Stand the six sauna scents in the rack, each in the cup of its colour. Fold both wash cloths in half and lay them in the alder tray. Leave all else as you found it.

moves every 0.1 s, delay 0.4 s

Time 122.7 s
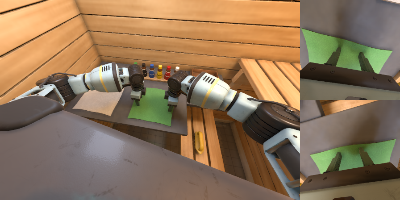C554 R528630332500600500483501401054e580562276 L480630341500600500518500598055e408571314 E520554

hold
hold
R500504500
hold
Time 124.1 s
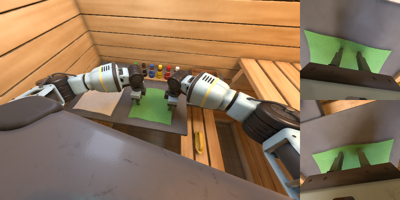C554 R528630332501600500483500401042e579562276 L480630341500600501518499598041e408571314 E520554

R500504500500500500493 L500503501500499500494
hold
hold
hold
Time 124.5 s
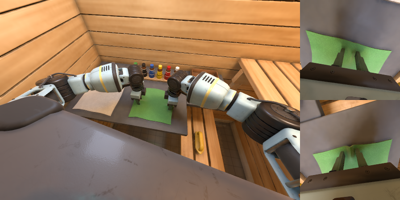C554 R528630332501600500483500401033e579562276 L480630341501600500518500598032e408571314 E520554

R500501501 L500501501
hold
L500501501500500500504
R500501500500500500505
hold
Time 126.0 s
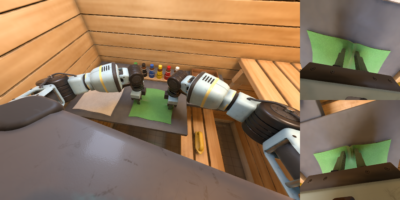C554 R528630332501600500483500401028e579562276 L480630341501600500517500599028e408571314 E520554

hold
hold
hold
R500503500500500500490 L500503500500500500490
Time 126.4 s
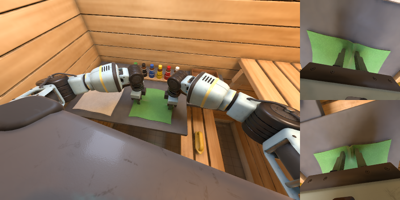C554 R528630332501600501483501401029e579562276 L480630341501600500517500599029e408571314 E520554

R500503500500500500490 L500503500500500500490
R500504500500500500490 L500503501500500500490
R500504500499500500490 L500504501500500500490
R501503500499500500493 L500503501500500500494
R501503500500500500494 L500503500500500500494
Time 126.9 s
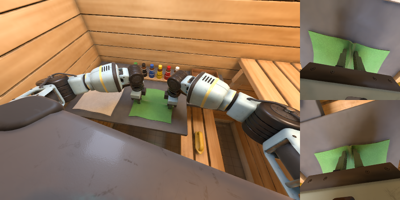C554 R528630332501600501483501401020e579562276 L480630341501600500517500598020e408571314 E520554

hold
hold
R500504501
R500504501500500500490 L499504500499500500490
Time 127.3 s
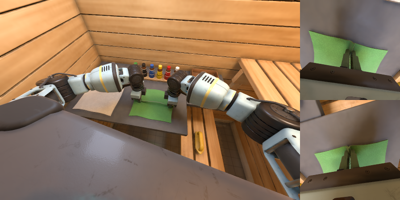C554 R528630332501600500483501401005e579562276 L481630341501600500517499598005e408571314 E520554

hold
R501503500
hold
hold
R501504500
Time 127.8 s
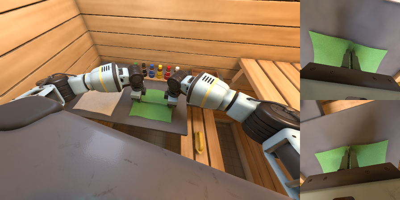C554 R528630332501600501483501401005e579562276 L480630341501600500517499598004e408571314 E520554

L499503500
hold
R501503500499500500500
hold
R500504500
L499504500
hold
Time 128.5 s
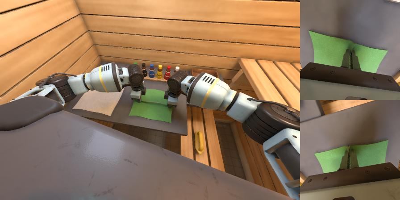C554 R528630332500600501483501401005e580562276 L480630341501600500517500598004e408571314 E520554

hold
R501503500 L500503500
R501502500 L500502500
R501499500 L499499500
R501497500 L499497500
R500494500 L500493499
R500490500 L500490500
R500488500 L500488500
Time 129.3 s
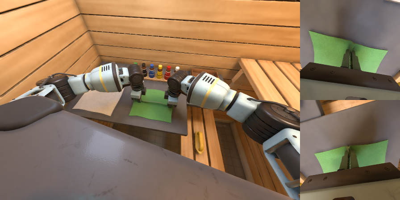C554 R528630332500600500483500401005e580562276 L481630341501600500517500598004e408571314 E520554

R500487500 L500487500
R500484500 L500484500500500501500
R500482500 L500482500
R499481500 L501481500
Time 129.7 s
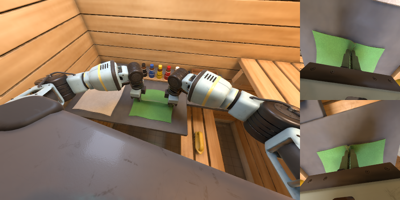C554 R528626331500600500483500401004e580561276 L480627340501600500517500598004e407570314 E520554

R499481499 L500480500
R500479500 L500480500
R500478501 L500480500
R500480500 L500480500
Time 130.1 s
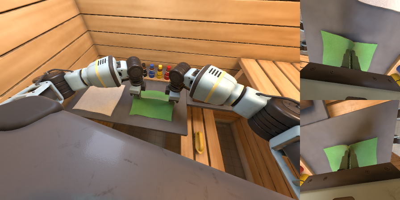C554 R528618332500600500483500401004e581556276 L481618340500600500517500598004e407567315 E520554

R500480500e502487502 L500480500e500488504
R500480500e502486502 L500480500
R500480499499500500500e501488501 L500479500
R500481500 L499480500
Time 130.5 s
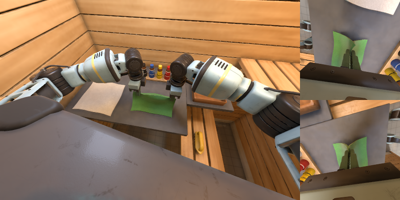C554 R528610332500600500483500401004e582553277 L481611340500600500517500598004e408565316 E520554

R500481500 L500481500
R500484500 L500484500
R500485500 L500486500500500501500
R500487500 L500488500
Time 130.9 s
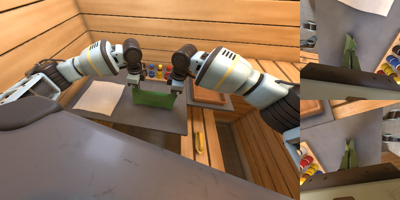C554 R528600331500600500483500401004e583547277 L480600340500600500517500598004e408559318 E520554

R500490500 L500489500
R500492500 L500491500
R500494500 L500493500e499491501
R500496500 L500496500e498489501
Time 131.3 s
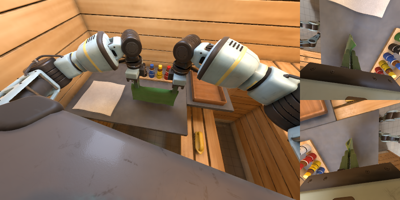C554 R528594331500600500483500401004e583544278 L480595340499600500517500598004e408557319 E520554

R500497500 L500498500e498491501
L500500500
hold
hold
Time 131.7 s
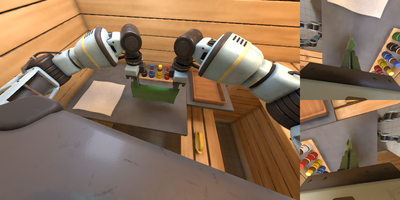C554 R528591332500600500483500401004e582542278 L481591340499600500517500598004e409554320 E520554

hold
hold
hold
hold
